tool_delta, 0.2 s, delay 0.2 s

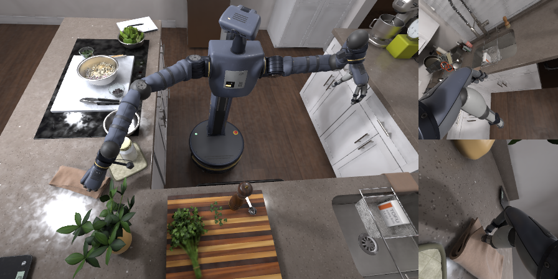R -454 915 296, -51 86 1, -16 -8 -98, 0, tips 15 38 126, 17 54 126, 6 45 63, -10 42 57, -22 41 52. L 664 620 666, 0 100 0, -50 0 87, 96, tips 15 12 123, 21 -106 124, 4 -106 125, -13 -107 122, -28 -104 102. Camera 965, 6 85 53, 100 -7 0

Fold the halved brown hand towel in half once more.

R495499492t503527489i504474488r500502499l500500499 L500500500
